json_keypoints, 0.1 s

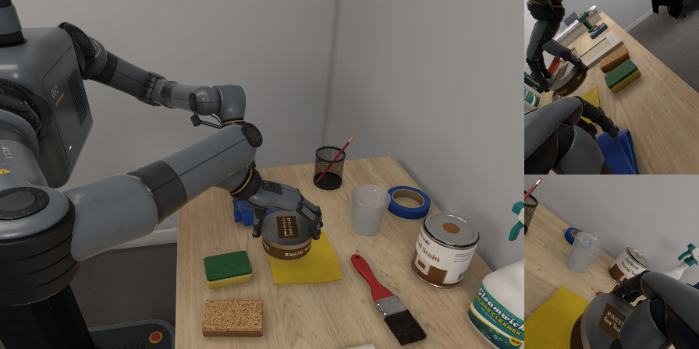R 537 -208 114, 14 -1 -99, 99 -9 14, 96, tips 17 -13 121, 29 105 124, 6 107 124, -18 102 122. L 458 11 69, -2 1 -100, -18 98 2, 33, tips 17 -13 124, 27 -80 125, 6 -44 75, -13 -40 67. Camera 392 -789 642, 14 82 -55, 99 -16 0
{"right": {"points": [520.2, -206.7, 233.0, 480.3, -203.1, 105.8, 594.6, -213.1, 122.6], "thumb": [17.3, -13.4, 121.4], "index": [28.9, 104.7, 123.6], "middle": [5.6, 106.9, 124.1], "ring": [-17.5, 101.8, 121.5]}, "left": {"points": [459.7, 9.9, 189.1, 453.3, 37.5, 69.5, 462.6, -14.5, 68.7], "thumb": [16.9, -12.6, 123.6], "index": [26.6, -80.1, 125.0], "middle": [5.6, -43.7, 74.9], "ring": [-13.1, -40.2, 66.7]}}

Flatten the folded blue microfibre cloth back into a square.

{"right": {"points": [520.2, -205.1, 234.0, 485.4, -203.1, 107.2, 591.3, -212.2, 123.6], "thumb": [16.8, 7.8, 125.8], "index": [27.0, 86.7, 127.3], "middle": [5.6, 99.9, 124.9], "ring": [-16.8, 95.3, 122.4]}, "left": {"points": [458.2, 6.1, 179.9, 452.6, 32.4, 60.1, 462.2, -19.3, 59.8], "thumb": [16.8, -12.9, 123.7], "index": [26.5, -80.3, 125.0], "middle": [5.6, -43.7, 75.3], "ring": [-13.1, -40.2, 67.1]}}
